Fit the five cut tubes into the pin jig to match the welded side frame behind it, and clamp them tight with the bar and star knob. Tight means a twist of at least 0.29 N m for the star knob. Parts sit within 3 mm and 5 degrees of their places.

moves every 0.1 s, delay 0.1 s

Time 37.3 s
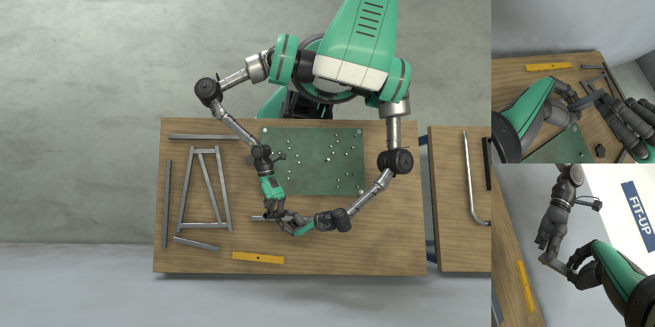C583 R523744239481557420558441444005t515538622i523556624m506560624r490541561l478540555e464750353 L535755232427547549532460586018t515471624i525438626m505439625r490457555l478458550e641746284

Rt500501500i500499500m500499500 Lt500501500i500498500m500498500
Rt500502500i500499500m500498500 Lt500502500i500498500m500497500
Rt500503499i500498500 Lt500507500i500491500m500492500r500502504l500502503
Rt499496502i500503501m500501501r500499505l501499504 Lt500511500i499487500m500487500l500501503
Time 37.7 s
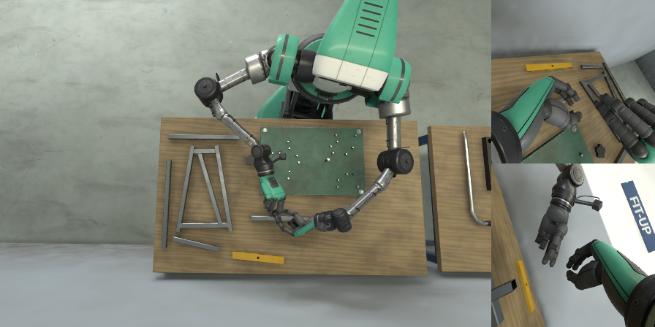C583 R522744239481557420558441444002t516540622i523555624m506559624r490541561l478540555e464750353 L535755232427547549533460586024t515474624i525435626m506435625r490457556l478458551e641746284

R500499500t500499501i500501501m500500501 Lm501489500r500502507l501502506
Rt501508498i499497499m499496499r500500501l500500501 Lr500500504l501501503
Rt500498501i500502501m500499501r500500501l500500501 Lt500502500r500500503l501502503
Lm500499500r500500502l501501503
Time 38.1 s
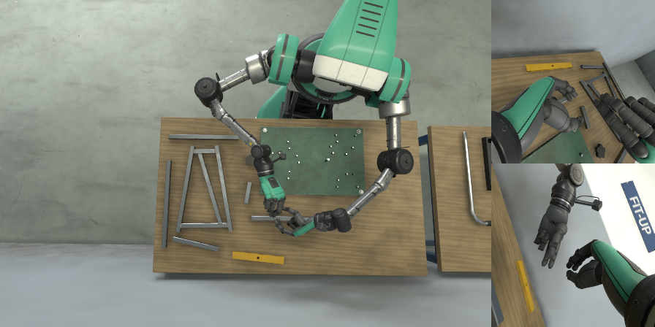C583 R522744239481557420558441444000t516542622i523554624m506557624r490540565l479539558e464750353 L535755232427547549533460586044t515483624i524424626m506424625r490459562l479460556e641746284

Ri501504501 Lr500500502l500500503
Lr500500502l500500502
Rm500501500 Lr500500502l500500501
R498502501502498499500t500494500i500506500m500506500 Ll500500501
